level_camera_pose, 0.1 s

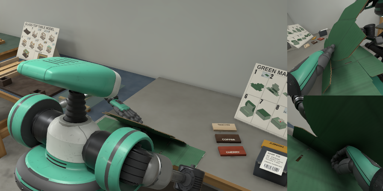R -24 814 1080, 46 67 59, 42 -74 52, 0, tips 16 45 122, 24 57 126, 6 54 125, -10 40 66, -22 39 60. L -126 803 1158, 0 90 -44, -86 23 46, 29, tips 55 -105 74, 26 -143 98, 5 -154 102, -17 -145 97, -40 -123 85. Base. Camera 1629, -1 48 88, 100 2 0
R494704520546567559542426552000t500500500i500500500m500500500r500500500l500500500 L468701540500590456414523546029t500500500i500500500m500500500r500500500l500500500 B500500500

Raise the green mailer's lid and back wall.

R494704520546567558542426552016t497480505i500500499m500505502 L469701540500590457414522547031t500501501i504499495m500499499
